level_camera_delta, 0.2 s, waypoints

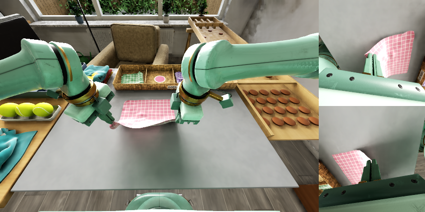R 68 316 193, -10 99 5, 0 5 -100, 2. L -170 313 189, 9 99 5, 38 -8 92, 1. Base. Head 0 52. Camera 1206, 0 78 62, 100 0 0

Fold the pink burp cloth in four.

R500523463487499500504 L500523464493501500501 B500500500 E500500
